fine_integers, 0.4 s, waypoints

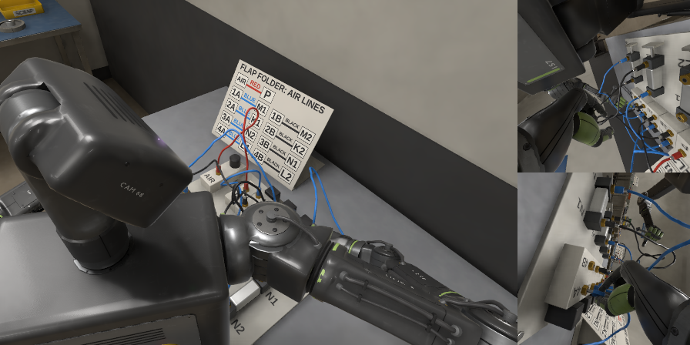R 217 -407 86, 83 -8 -55, 12 99 4, 1, tips 16 35 124, 16 57 125, 7 45 63, -11 43 56, -22 42 51. L 310 -80 217, 18 -92 -34, 98 19 0, 11, tips 15 -28 124, 15 -66 125, 6 -43 74, -10 -40 66, -21 -39 60. Base. Camera -228 -118 826, 68 -19 -71, -22 -97 6
21723,-40706,8629,1541,21422,-280,71,1565,3531,12403,1622,5714,12548,671,4489,6282,-1052,4273,5615,-2163,4159,5092,31001,-8028,21702,12945,15607,-9062,1128,1520,-2822,12433,1524,-6557,12513,649,-4343,7382,-1024,-3988,6583,-2115,-3911,5989,0,0,0

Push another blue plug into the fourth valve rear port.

21737,-40747,8091,1541,21415,-281,20,1918,6554,11060,2184,2704,10884,666,4502,6334,-1078,4304,5607,-2113,4160,5079,30995,-8038,21702,12943,15613,-9070,1137,1517,-2829,12434,1515,-6538,12511,636,-4371,7376,-1028,-3982,6587,-2119,-3912,5997,1,1,4
